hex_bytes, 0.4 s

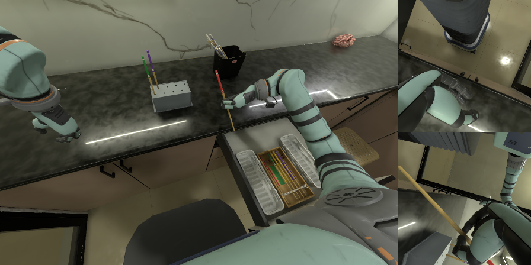R 108 349 361, -63 57 53, -68 -7 -73, 0, tips 15 30 90, 16 46 91, 6 36 58. L -354 304 175, -77 63 1, -63 -77 7, 21, tips 13 -23 104, 17 -56 106, 3 -56 105. Base. Camera 682, 4 84 54, 100 -5 0

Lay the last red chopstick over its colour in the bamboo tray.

CE96FB6238E3A67926FFF800800800800800800800800800800800800800800800BD7800800800800800800800800800800800800
